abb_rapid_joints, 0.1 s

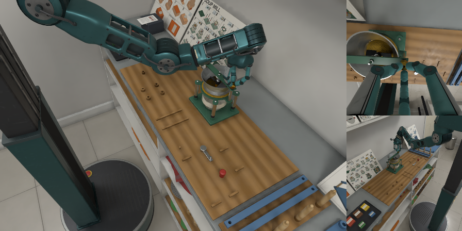R joints 17 51 59 41 -104 104, 624 -98 235, 1 -1 -100, -33 -94 0, 11, tips 0 -13 152, 11 7 152, -13 8 154. Torso joints 760. Base. Camera 147 -682 864, 24 61 -76, 93 -36 0
MoveAbsJ [17.4,51.1,59.2,41.2,-104.1,104.4], vmax, fine, tool0;
g_MoveTo 10.9;
Set_thumb [0.0,-13.0,152.5];
Set_index [11.3,6.5,152.4];
Set_middle [-13.2,7.6,154.1];
Set_torso [760.3];
Set_base [0.0,0.0,0.0];

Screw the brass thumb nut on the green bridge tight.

MoveAbsJ [17.3,56.9,46.1,41.4,-110.8,84.9], vmax, fine, tool0;
g_MoveTo 10.1;
Set_thumb [0.0,-12.8,152.4];
Set_index [11.6,7.3,153.2];
Set_middle [-12.2,6.6,153.1];
